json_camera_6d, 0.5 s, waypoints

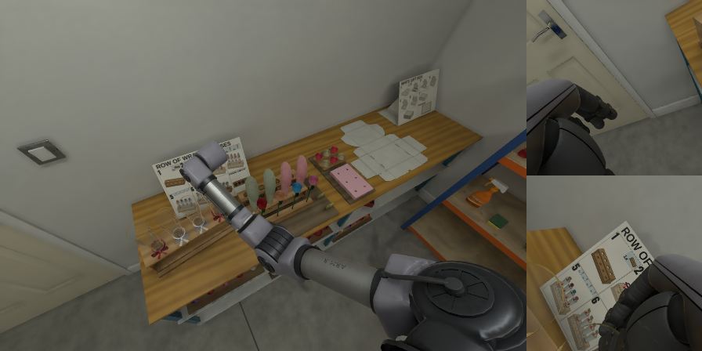R -233 31 778, 6 62 78, -81 -43 40, 0, tips 15 40 124, 21 51 125, 5 49 125, -12 43 56, -28 40 51. L -475 528 464, 0 62 79, 74 53 -41, 96, tips 15 12 123, 26 -105 124, 5 -106 125, -16 -106 122, -40 -102 103. Base. Head -48 52. Camera 944, 0 -61 -79
{"right": {"position": [-0.233, 0.031, 0.778], "rotation": [-0.586, 0.655, -0.477, -0.808, -0.431, 0.402], "gripper": 0.000, "thumb": [0.015, 0.040, 0.124], "index": [0.021, 0.051, 0.125], "middle": [0.005, 0.049, 0.125], "ring": [-0.012, 0.043, 0.056], "little": [-0.028, 0.040, 0.051]}, "left": {"position": [-0.475, 0.528, 0.464], "rotation": [0.668, -0.587, 0.458, 0.744, 0.527, -0.411], "gripper": 0.096, "thumb": [0.015, 0.012, 0.123], "index": [0.026, -0.105, 0.124], "middle": [0.005, -0.106, 0.125], "ring": [-0.016, -0.106, 0.122], "little": [-0.040, -0.102, 0.103]}, "base": [0.000, 0.000, 0.000], "head": [-0.839, 0.908]}

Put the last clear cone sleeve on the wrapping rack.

{"right": {"position": [-0.233, 0.038, 0.789], "rotation": [-0.586, 0.655, -0.476, -0.808, -0.431, 0.401], "gripper": 0.000, "thumb": [0.016, 0.050, 0.121], "index": [0.021, 0.046, 0.123], "middle": [0.005, 0.045, 0.123], "ring": [-0.012, 0.043, 0.056], "little": [-0.028, 0.040, 0.051]}, "left": {"position": [-0.475, 0.528, 0.464], "rotation": [0.668, -0.587, 0.458, 0.745, 0.526, -0.411], "gripper": 0.096, "thumb": [0.015, 0.012, 0.123], "index": [0.026, -0.105, 0.124], "middle": [0.005, -0.106, 0.125], "ring": [-0.016, -0.106, 0.122], "little": [-0.040, -0.102, 0.103]}, "base": [0.000, 0.000, 0.000], "head": [-0.838, 0.908]}
